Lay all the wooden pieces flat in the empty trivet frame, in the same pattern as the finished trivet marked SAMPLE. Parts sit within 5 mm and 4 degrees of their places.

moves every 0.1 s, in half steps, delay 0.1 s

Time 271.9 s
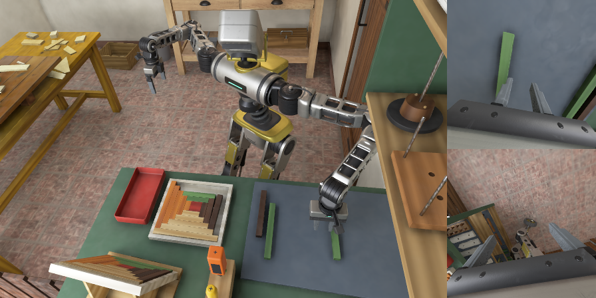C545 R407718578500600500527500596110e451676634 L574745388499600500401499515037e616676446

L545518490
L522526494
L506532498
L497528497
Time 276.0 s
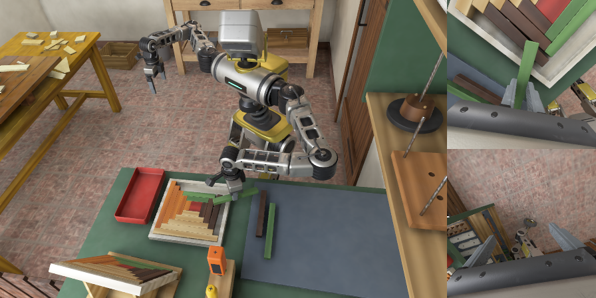C545 R407718578500600500527500596110e451677634 L489743429500600501482499598021e555684409

L409500546501534501500
L409504546501534501500
L414506544499534501500e402500520
L431508534499526501500e424498520
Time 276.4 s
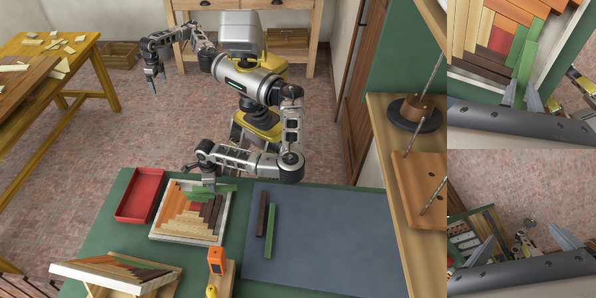C545 R407718578500600500527500596110e451677634 L469744439501600501508499600021e532685412

L452510521501518501500
L477512507
L494512500
L501508499499500501500
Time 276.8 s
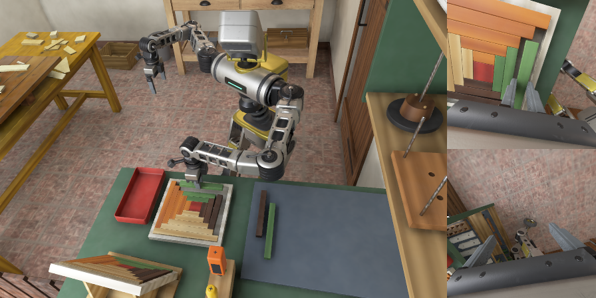C545 R407718578500600500527500596110e451677634 L460746443501600501520499598021e526686414

hold
hold
L500506497
L499514496499500499500
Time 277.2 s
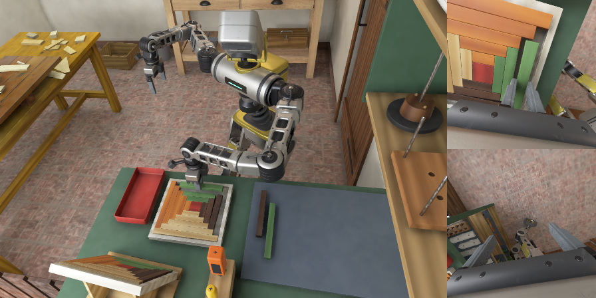C545 R407718578500600500527500596110e451677634 L460747443500600500520500598021e526687414

L499518496
L499516499
L496512498
L492506497
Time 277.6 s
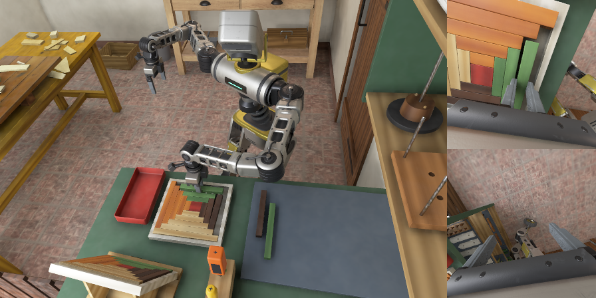C545 R407718578500600500527500596110e451677634 L460751442501600500520500598021e525688414

L492502494
L496500490
hold
L499500493499502501500
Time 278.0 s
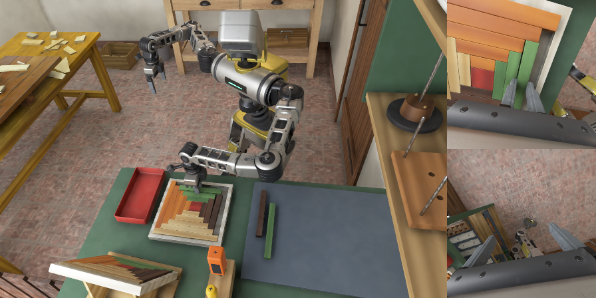C545 R407718579500600500527500596110e451677634 L459751442501600501519499598021e525688415

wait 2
L500500497
L500500497499502501514
L500500497499502501509
hold
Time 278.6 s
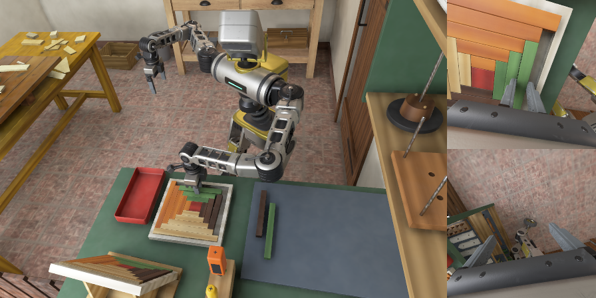C545 R407718578500600500527500596110e451677634 L459751441500600500520500598035e525688415

hold
L501498501500500500500
hold
L500500500
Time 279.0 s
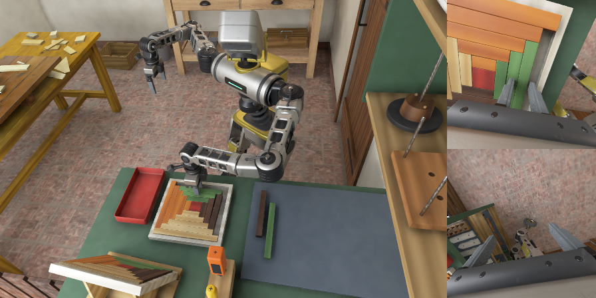C545 R407718578500600500527500596110e451677634 L459751441500600500520500598030e525688414

hold
hold
L500492500
L499484501
L500478500
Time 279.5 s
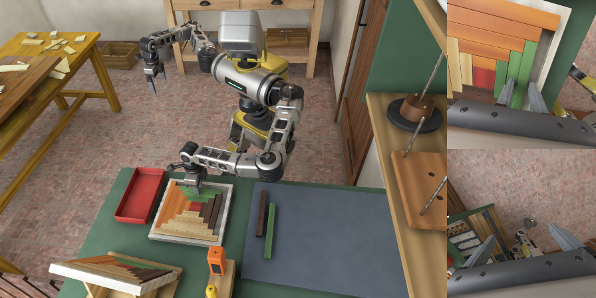C545 R407718578500600500527500596110e451677634 L459749441500600500520500598030e525687414

L503476500500498500503
L512482495500492500500
L525492489500482500495
L537498481500472500500
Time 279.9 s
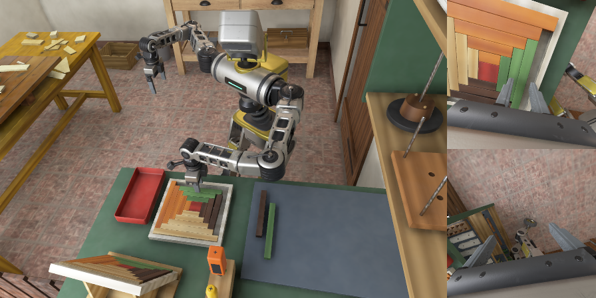C545 R407718578500600500527500596110e451677634 L462746440500600500513500599028e528686413

L547498477500466500500
L548500476500464500500
L547502474501464499500
L547500474501464499500
